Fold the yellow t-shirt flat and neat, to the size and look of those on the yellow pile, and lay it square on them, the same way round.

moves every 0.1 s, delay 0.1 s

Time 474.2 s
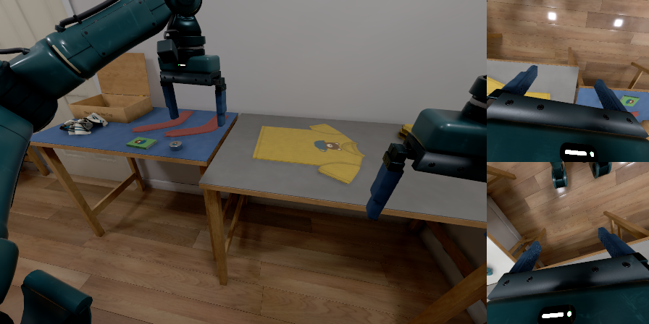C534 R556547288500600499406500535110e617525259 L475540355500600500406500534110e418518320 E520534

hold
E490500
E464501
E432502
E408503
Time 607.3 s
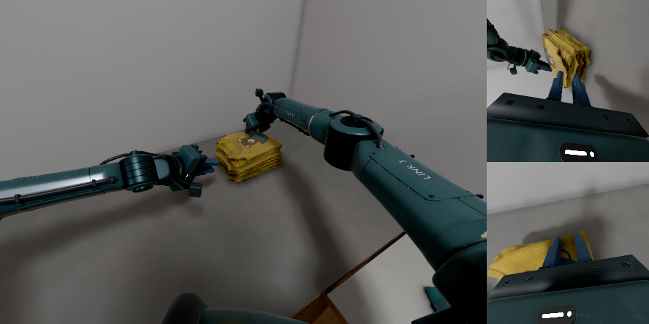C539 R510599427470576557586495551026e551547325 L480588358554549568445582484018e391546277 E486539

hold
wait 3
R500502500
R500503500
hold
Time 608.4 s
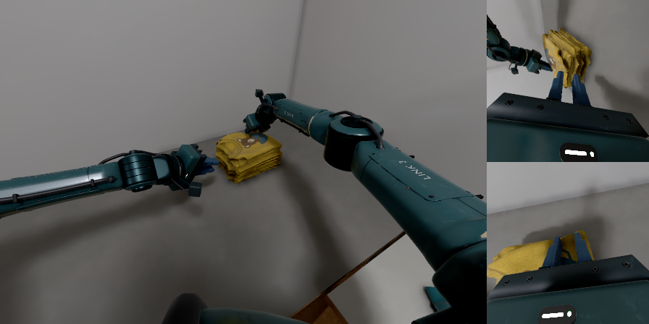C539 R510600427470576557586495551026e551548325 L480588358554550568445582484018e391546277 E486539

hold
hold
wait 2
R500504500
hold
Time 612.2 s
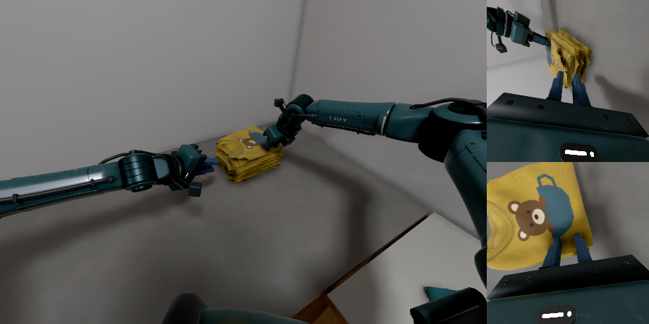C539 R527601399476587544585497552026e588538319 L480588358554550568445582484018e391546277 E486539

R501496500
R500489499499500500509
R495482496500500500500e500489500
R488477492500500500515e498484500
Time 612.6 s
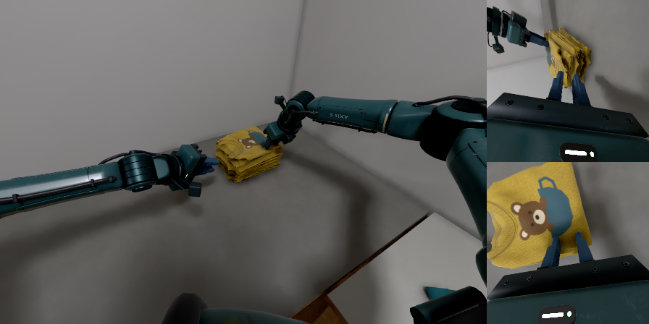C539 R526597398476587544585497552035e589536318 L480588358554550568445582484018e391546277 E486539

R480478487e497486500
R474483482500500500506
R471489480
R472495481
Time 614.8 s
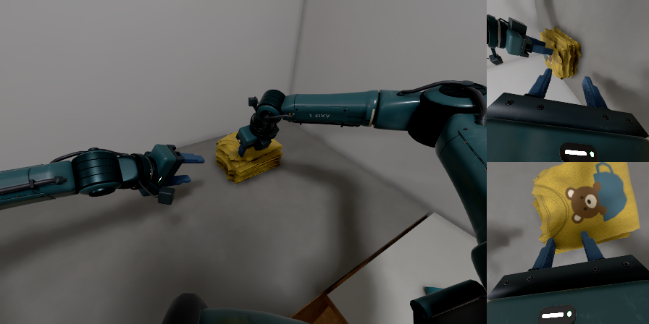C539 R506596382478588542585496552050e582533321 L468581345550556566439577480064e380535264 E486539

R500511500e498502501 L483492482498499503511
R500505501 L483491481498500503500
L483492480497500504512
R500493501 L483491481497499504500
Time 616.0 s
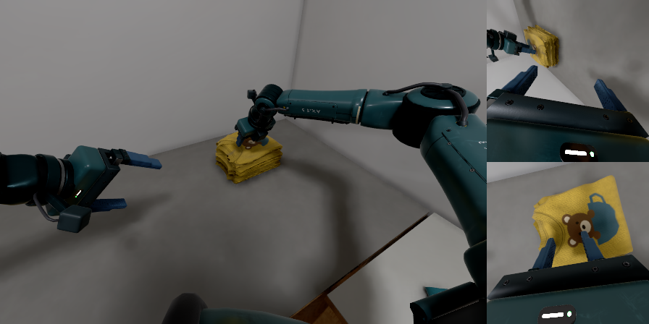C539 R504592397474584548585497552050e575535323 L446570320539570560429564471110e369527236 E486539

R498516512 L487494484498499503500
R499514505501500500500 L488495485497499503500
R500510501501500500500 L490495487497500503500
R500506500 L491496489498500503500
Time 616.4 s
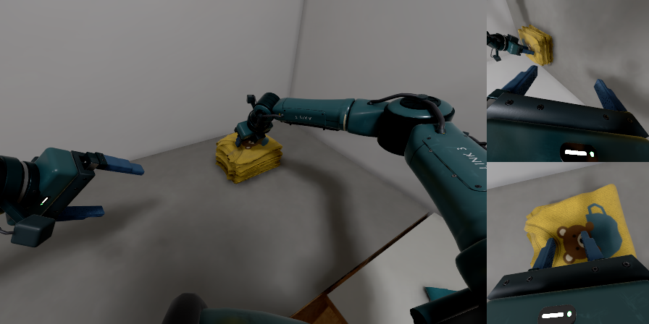C539 R503598401473582550585496552050e573539324 L441568314535573558427561468110e368528229 E486539

L492497490
R499494500 L495498494499499501500
R498485501
R494481505501500501500
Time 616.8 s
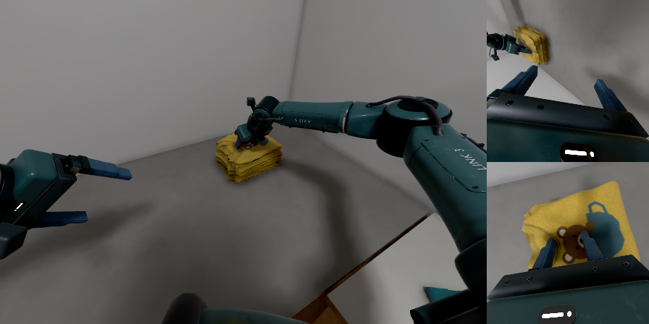C539 R503598402473582551585496552050e573538324 L438567310533575557426558466110e367529226 E486539

R489483509502500501500 L500500500
R483489513503500501500
R480495516504500502500
R480503517504500502500
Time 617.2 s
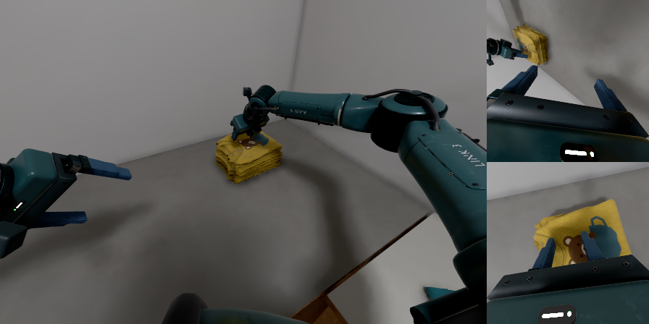C539 R498591406472580553585496552050e566537325 L438567310533575557426558466110e367529226 E486539

R482509516503500502500
R487513511
R493516506502500501500
R497514503
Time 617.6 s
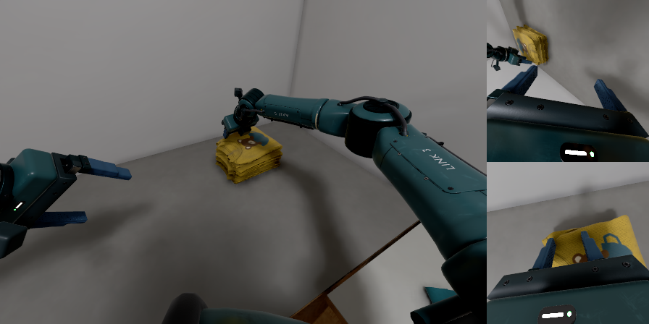C539 R491596412470577556586496552050e558542326 L438567310533575557426558466110e367529226 E486539

R499510501
R500506500
hold
hold
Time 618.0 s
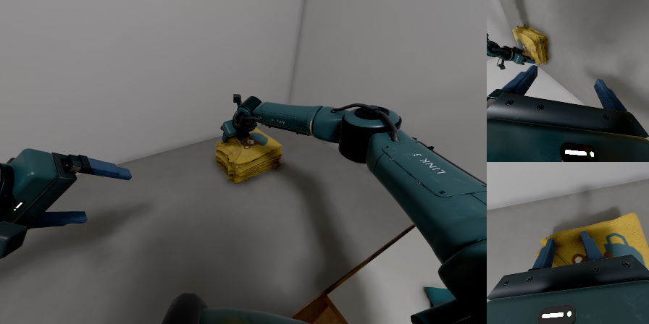C539 R491599412470577557585495552050e557544326 L438567310533575557426558466110e367529226 E486539

R500501500
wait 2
R502494498499501500500
R503488496
R505483495499500499500
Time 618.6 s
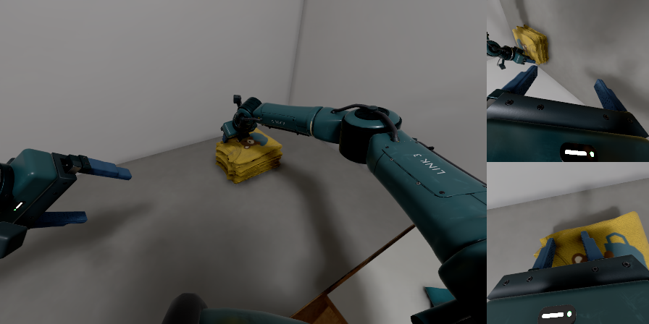C539 R491599411470577557586496551050e557543326 L438567310533575557426558466110e367529226 E486539

R506482493498500499500e509484500 Le500501500
R507480490497500499500 Le501497500
R510480487497500498510
R512480485496500498500
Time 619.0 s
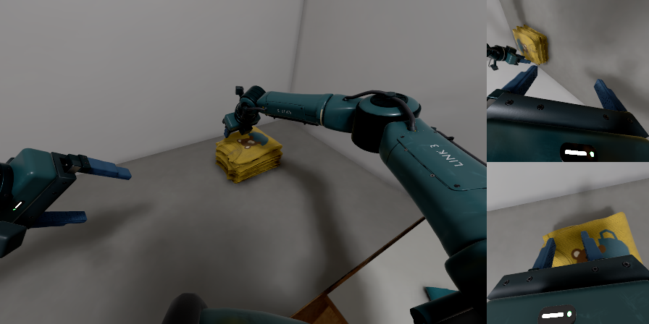C539 R494590408471579554586496551051e564535325 L438566310533575557426558466110e367528226 E486539

R513480484495500497515
R513481482495500497500
R514483480495500497511
R514485479495500498500
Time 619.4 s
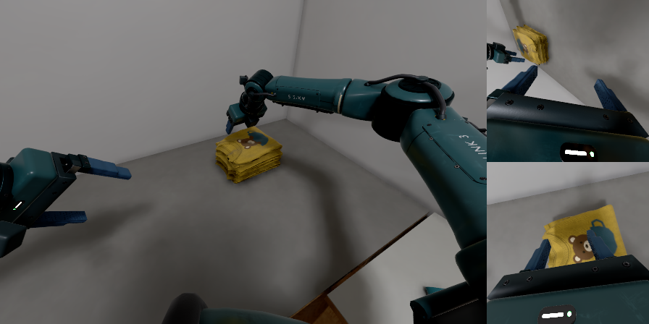C539 R499582402474583550586496551070e569530324 L438566310533575557426558466110e367528226 E486539

R514485479495499498511
R514487479495500497500
R513488479496500497511
R513490478496500498500
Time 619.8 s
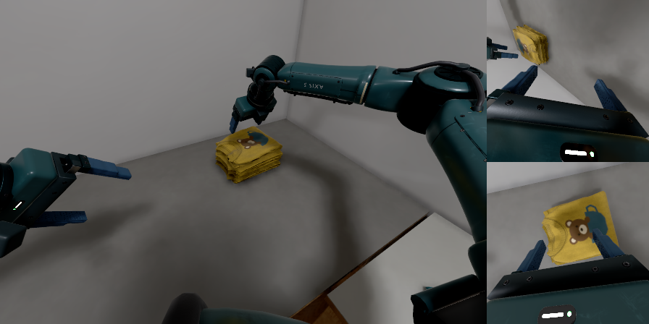C539 R505576391478587544586496551095e578525321 L438566310533575557426558466110e367528226 E486539

R513491479496500498511
R512492480496500498500
R510494481496500498500
R509495483497500498500
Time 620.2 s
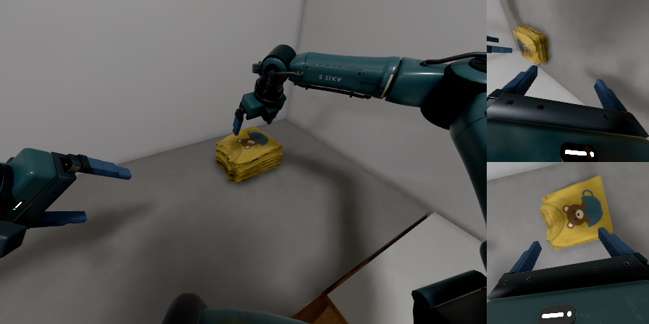C539 R510572384480590539586497552110e583523319 L438566310533575557426558466110e367528226 E486539

R508496486497500499500
R504498492
hold
R500500500
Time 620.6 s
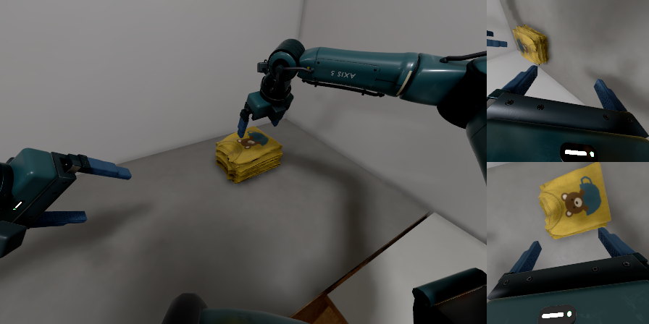C539 R513570378481591536586498552110e587522317 L438566310533575557426558466110e367528226 E486539

hold
R501500499
R503498494499500499500
R505495488
R507492483499499499500
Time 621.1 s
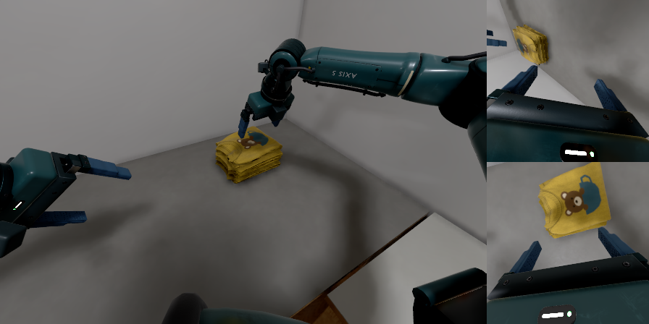C539 R514570377481592535586497552110e587522317 L438566310533575557426558466110e367528226 E486539

R510491480498499498500
R510492477497500498500e512492491
R510492475497500498500
R510492474
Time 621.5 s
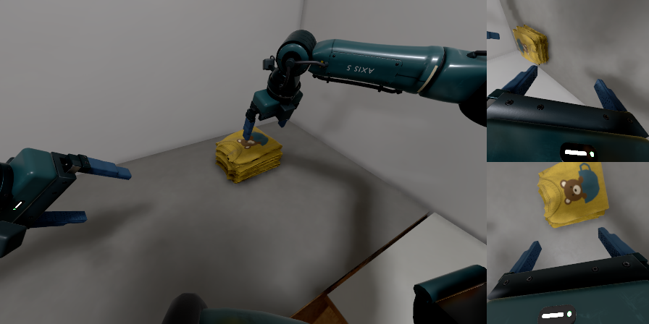C539 R517566367483593533585497552110e593518313 L438566310533575557426558466110e367528226 E486539

R511492475497500499500
R510493476497500499500
R508494477497500498500
R506495479
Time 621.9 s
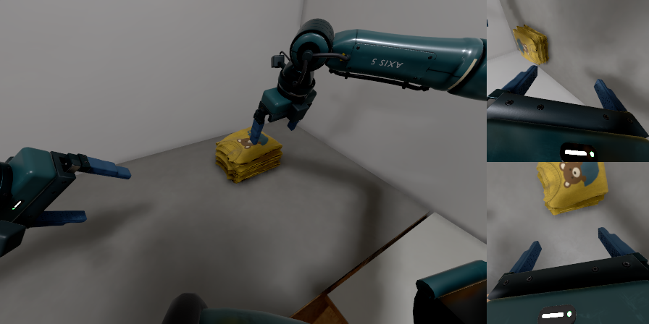C539 R522563356485594529585497552110e599517309 L438566310533575557426558466110e367528226 E486539

R504496483498500499500
R503499490
hold
hold
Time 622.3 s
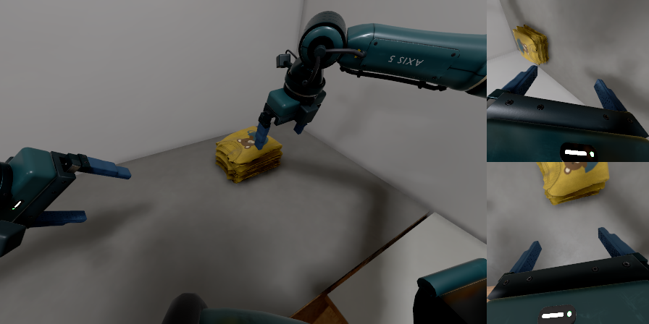C539 R523561351486595527585497552110e600517307 L438566310533575557426558466110e367528226 E486539

hold
hold
hold
hold
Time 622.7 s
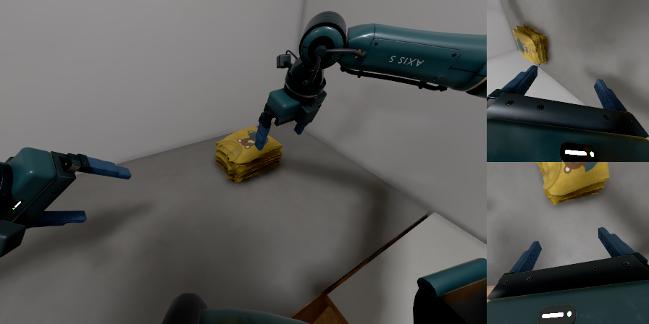C539 R523561351486595527585497552110e600517307 L438566310533575557426558466110e367528226 E486539

hold
hold
hold
hold
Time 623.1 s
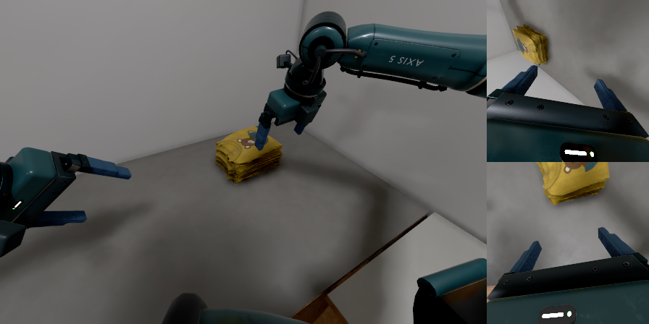C539 R523561351486595527585497552110e600517307 L438566310533575557426558466110e367528226 E486539

done
